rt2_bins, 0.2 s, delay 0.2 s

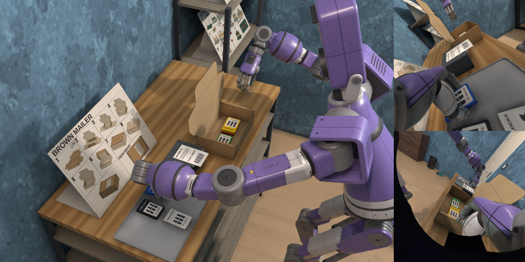R 475 -296 961, 1 7 -100, 14 99 7, 34, tips 15 22 124, 21 71 125, 4 71 125, -13 72 122. L 595 285 860, 0 1 -100, -16 99 1, 51, tips 15 -13 124, 21 -79 125, 4 -79 125, -13 -78 121. Base. Camera 66 1130 2067, 30 -66 -68, -91 -41 0

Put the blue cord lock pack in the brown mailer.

0 128 128 128 128 128 128 164 128 128 128 128 128 128 128 128 128 128 128 128 120 126 144 129 128 144 160 128 128 128 128 128 128 128 128 128 128 128 128 128 128 128
